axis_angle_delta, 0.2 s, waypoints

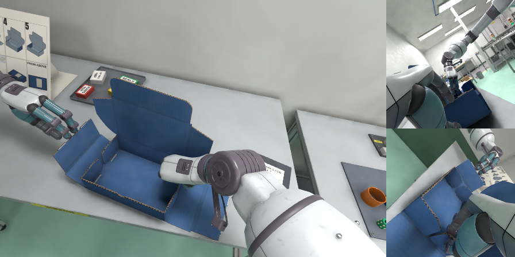R 724 -99 57, 36 7 -93, -19 98 0, 0, tips 22 46 153, 30 64 155, 5 64 154. L 637 241 121, 10 -59 -80, -12 79 -60, 45, tips 21 -26 153, 30 -91 154, 6 -91 155. Base. Camera 454 -207 599, 63 23 -74, 46 -88 13

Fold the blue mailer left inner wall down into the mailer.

right position: 0.1 0.0 -0.1; rotation: -0.83 0.47 0.31 0.2; gripper: 0.0; thumb: 0.2 2.3 -0.9; index: -0.1 -1.5 -0.6; middle: 0.1 -0.5 -0.2
left position: 0.0 1.0 -1.2; rotation: -0.92 -0.39 0.06 0.4; gripper: 4.5; thumb: 0.0 0.0 0.0; index: 0.0 0.0 0.0; middle: 0.0 0.0 0.0
base: 0.0 0.0 0.0
